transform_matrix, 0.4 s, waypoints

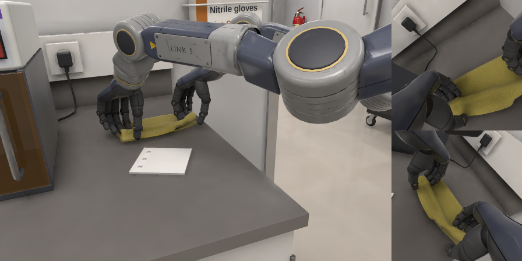R 657 34 21, 4 11 -99, 100 -8 3, 36, tips 15 21 124, 21 72 125, 4 73 125, -12 73 122, -28 75 109. L 748 151 22, 0 0 -100, -90 44 0, 35, tips 15 -21 125, 21 -71 126, 4 -72 125, -12 -73 121, -28 -75 109. Camera 333 671 277, 41 -83 -38, -91 -42 -4
right matrix: 0.076 0.996 0.044 0.657 0.990 -0.081 0.113 0.034 0.116 0.034 -0.993 0.021; gripper: 0.036; thumb: 0.015 0.021 0.124; index: 0.021 0.072 0.125; middle: 0.004 0.073 0.125; ring: -0.012 0.073 0.122; little: -0.028 0.075 0.109
left matrix: -0.438 -0.899 0.001 0.748 -0.899 0.438 -0.005 0.151 0.004 -0.003 -1.000 0.022; gripper: 0.035; thumb: 0.015 -0.021 0.125; index: 0.021 -0.071 0.126; middle: 0.004 -0.072 0.125; ring: -0.012 -0.073 0.121; little: -0.028 -0.075 0.109

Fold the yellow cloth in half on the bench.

right matrix: 0.100 0.992 0.075 0.658 0.990 -0.107 0.091 0.036 0.099 0.065 -0.993 0.057; middle: 0.004 0.072 0.125; little: -0.027 0.074 0.110
left matrix: -0.463 -0.886 0.030 0.746 -0.887 0.462 -0.024 0.151 0.007 -0.037 -0.999 0.057; gripper: 0.037; index: 0.021 -0.072 0.126; middle: 0.004 -0.072 0.126
